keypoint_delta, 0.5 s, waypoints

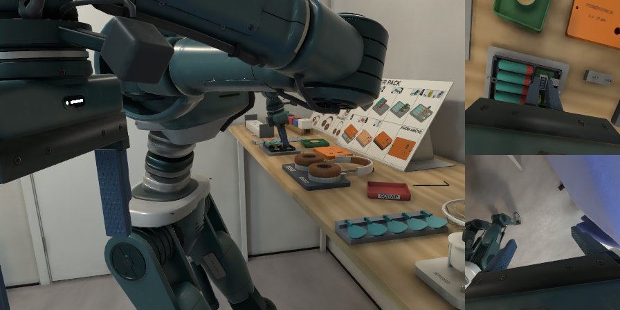R -118 125 226, 0 100 0, -28 0 -96, 110. L 191 308 1405, 25 97 4, 17 0 -99, 13. Base. Camera 1200, -1 24 97, 100 4 0

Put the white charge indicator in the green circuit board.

R500500500 L498503500498501513502501488
